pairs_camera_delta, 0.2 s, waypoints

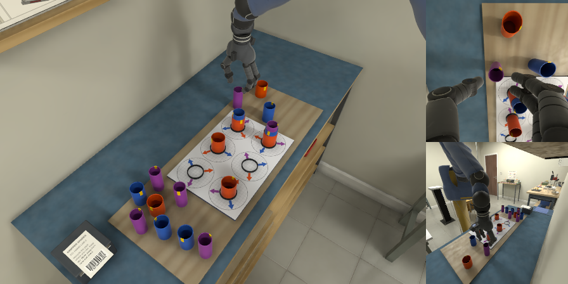R 99 -228 1183, 1 66 75, 77 48 -43, 56, tips 0 -40 177, 15 39 178, -15 39 178. Camera 887, 0 -65 -76

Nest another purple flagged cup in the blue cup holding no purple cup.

position x=+1 y=-1 z=+9 rotation rx=+1.0 ry=+1.7 rz=+1.9 thumb thumb_x=+0 thumb_y=+0 thumb_z=+0 index index_x=+0 index_y=+0 index_z=+0 middle middle_x=+0 middle_y=+0 middle_z=+0
